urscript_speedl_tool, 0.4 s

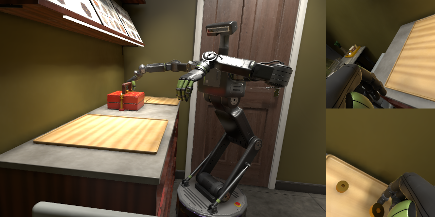R -279 256 1837, 0 100 0, -95 0 32, 12, tips 15 29 124, 15 67 125, 6 44 67, -10 42 60, -21 40 55. L 96 147 903, -16 98 -14, 74 21 64, 24, tips 15 -27 124, 21 -66 125, 4 -67 126, -12 -66 122, -27 -69 109. Base. Camera 1196, 1 22 98, 100 -4 0

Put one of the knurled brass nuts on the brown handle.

speedl(in_tool([0.091, -0.057, -0.044, 0.00, 0.01, -0.21]), a=5) # right
rq_move(255) # right
set_thumb([0.000, 0.000, 0.000]) # right
set_index([0.000, 0.000, 0.000]) # right
set_middle([0.000, 0.000, 0.000]) # right
set_ring([0.000, 0.000, 0.000]) # right
set_little([0.000, 0.000, 0.000]) # right
speedl(in_tool([0.000, 0.000, 0.000, 0.00, 0.00, 0.00]), a=5) # left
rq_move(190) # left
set_thumb([0.000, 0.000, 0.000]) # left
set_index([0.000, 0.000, 0.000]) # left
set_middle([0.000, 0.000, 0.000]) # left
set_ring([0.000, 0.000, 0.000]) # left
set_little([0.000, 0.000, 0.000]) # left
set_base([0.000, 0.000, 0.000])
